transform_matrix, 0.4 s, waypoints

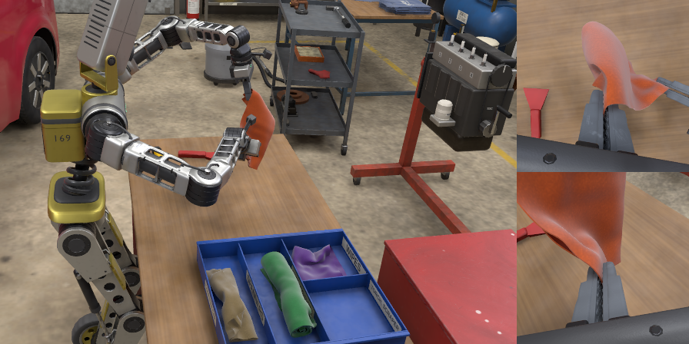R 505 14 210, 38 69 -61, 88 -48 1, 3. L 524 125 364, 24 -1 -97, -33 -94 -8, 3. Base. Camera 67 -1705 1130, 24 84 -49, 97 -23 7
right matrix: 0.286 0.879 0.383 0.505 0.538 -0.477 0.695 0.014 0.793 0.007 -0.609 0.210; gripper: 0.003
left matrix: 0.912 -0.332 0.242 0.524 -0.340 -0.940 -0.008 0.125 0.230 -0.075 -0.970 0.364; gripper: 0.003
base: 0.000 0.000 0.000

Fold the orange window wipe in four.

right matrix: 0.265 0.918 0.295 0.513 0.641 -0.396 0.657 -0.015 0.720 0.015 -0.694 0.210; gripper: 0.006
left matrix: 0.800 -0.547 0.248 0.529 -0.557 -0.830 -0.035 0.121 0.224 -0.110 -0.968 0.340; gripper: 0.000
